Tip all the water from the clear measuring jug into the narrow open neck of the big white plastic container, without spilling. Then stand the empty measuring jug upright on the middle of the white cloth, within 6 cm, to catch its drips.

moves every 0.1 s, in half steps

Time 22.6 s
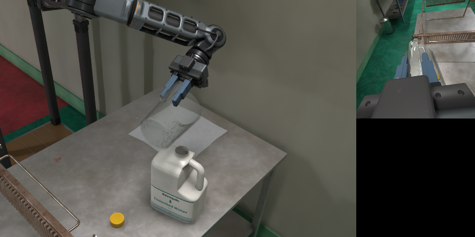C537 R502643456452541423415499553026e444591500

R484510556532502480500e460482487
R485522558532502478500e459498481
R487532562534500478500e459510477
R490542566534500480500e461520476
R492548567534502480500e465528476
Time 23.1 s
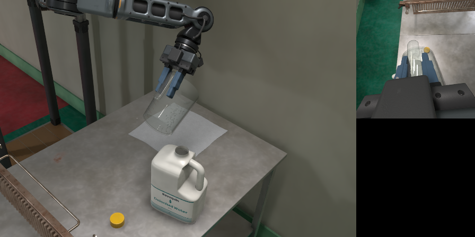C537 R499651472462571440415499553026e433590495

R494556571534502478500e467538476
R497562575534500478500e469546475
R497572579534500478500e469556475
R499576581534500478500e469564475
R502580582534500480500e475574479
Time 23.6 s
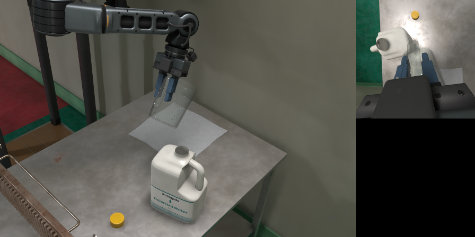C537 R498669491478591465415500553026e424603488

R506584584532500480500e478576482
R506586582532502480500e480584486
R508586582532500480500
R510588581530500480500e477610495
R511588577528500481500e480604500
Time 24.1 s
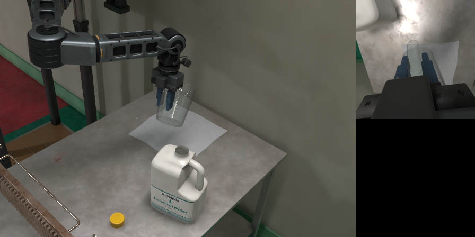C537 R500693513495600492415500553026e419626485

R511586577526500483500
R511586575526500483500
R512586571524500483500
R512586565524500485500e482590520
R511582559520500486500e482580522
